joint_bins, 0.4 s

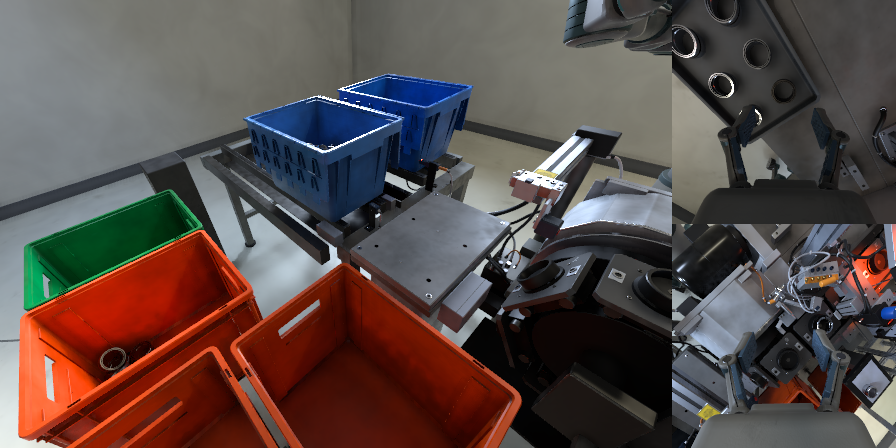R joints 105 43 -76 70 -63 96 -85, 584 -226 1078, -2 50 -86, 88 42 22, 72. L joints 84 65 -94 69 83 -66 38, 556 563 771, 16 10 -98, 52 -85 0, 72. Torso joints 281. Base. Camera 1094 -578 1212, -67 -39 -63, -46 89 -6

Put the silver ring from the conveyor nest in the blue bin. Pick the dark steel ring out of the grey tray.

120 127 131 103 133 111 153 191 123 123 128 118 129 134 128 191 128 128 128 128
